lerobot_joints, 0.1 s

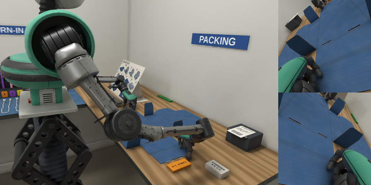R joints 25 28 -12 61 72 -76 -84, 492 -271 -1, 3 8 -100, 31 95 8, 30, tips 16 16 107, 16 77 108, 6 43 74, -10 40 66, -21 39 60. L joints 25 29 -12 62 74 -75 -84, 489 278 -2, 3 -8 -100, -31 95 -8, 29, tips 15 -16 107, 16 -77 107, 6 -44 74, -9 -40 66, -22 -40 60. Torso joints 370. Base. Camera -76 -847 524, 47 83 -30, 88 -48 4
{"right_j1.pos": 25.5, "right_j2.pos": 28.1, "right_j3.pos": -12.1, "right_j4.pos": 61.1, "right_j5.pos": 72.4, "right_j6.pos": -75.6, "right_j7.pos": -84.0, "right_grip.pos": 31, "right_thumb_x.pos": 15.8, "right_thumb_y.pos": 15.6, "right_thumb_z.pos": 106.9, "right_index_x.pos": 16.0, "right_index_y.pos": 76.8, "right_index_z.pos": 107.8, "right_middle_x.pos": 6.3, "right_middle_y.pos": 43.5, "right_middle_z.pos": 74.5, "right_ring_x.pos": -10.2, "right_ring_y.pos": 40.0, "right_ring_z.pos": 66.0, "right_little_x.pos": -21.2, "right_little_y.pos": 39.4, "right_little_z.pos": 59.5, "left_j1.pos": 24.6, "left_j2.pos": 29.3, "left_j3.pos": -12.2, "left_j4.pos": 61.8, "left_j5.pos": 73.5, "left_j6.pos": -75.3, "left_j7.pos": -84.2, "left_grip.pos": 30, "left_thumb_x.pos": 15.0, "left_thumb_y.pos": -16.2, "left_thumb_z.pos": 106.7, "left_index_x.pos": 16.0, "left_index_y.pos": -77.3, "left_index_z.pos": 107.5, "left_middle_x.pos": 6.2, "left_middle_y.pos": -43.5, "left_middle_z.pos": 74.2, "left_ring_x.pos": -9.5, "left_ring_y.pos": -40.5, "left_ring_z.pos": 66.1, "left_little_x.pos": -21.6, "left_little_y.pos": -39.5, "left_little_z.pos": 59.6, "t1.pos": 369.9, "forward.pos": 0.0, "left.pos": 0.0, "turn_left.pos": 0.0}

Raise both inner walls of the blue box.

{"right_j1.pos": 24.5, "right_j2.pos": 28.6, "right_j3.pos": -11.9, "right_j4.pos": 64.5, "right_j5.pos": 72.4, "right_j6.pos": -76.2, "right_j7.pos": -81.6, "right_grip.pos": 30, "right_thumb_x.pos": 15.8, "right_thumb_y.pos": 16.1, "right_thumb_z.pos": 106.4, "right_index_x.pos": 15.6, "right_index_y.pos": 76.9, "right_index_z.pos": 107.8, "right_middle_x.pos": 6.3, "right_middle_y.pos": 43.5, "right_middle_z.pos": 74.8, "right_ring_x.pos": -10.3, "right_ring_y.pos": 39.9, "right_ring_z.pos": 65.9, "right_little_x.pos": -20.8, "right_little_y.pos": 39.5, "right_little_z.pos": 59.6, "left_j1.pos": 23.4, "left_j2.pos": 29.7, "left_j3.pos": -12.0, "left_j4.pos": 65.5, "left_j5.pos": 73.6, "left_j6.pos": -75.9, "left_j7.pos": -81.6, "left_grip.pos": 30, "left_thumb_x.pos": 15.9, "left_thumb_y.pos": -16.9, "left_thumb_z.pos": 106.4, "left_index_x.pos": 15.9, "left_index_y.pos": -77.5, "left_index_z.pos": 107.5, "left_middle_x.pos": 6.2, "left_middle_y.pos": -42.7, "left_middle_z.pos": 73.5, "left_ring_x.pos": -9.5, "left_ring_y.pos": -40.5, "left_ring_z.pos": 65.4, "left_little_x.pos": -21.4, "left_little_y.pos": -39.5, "left_little_z.pos": 59.7, "t1.pos": 369.6, "forward.pos": 0.0, "left.pos": 0.0, "turn_left.pos": 0.0}
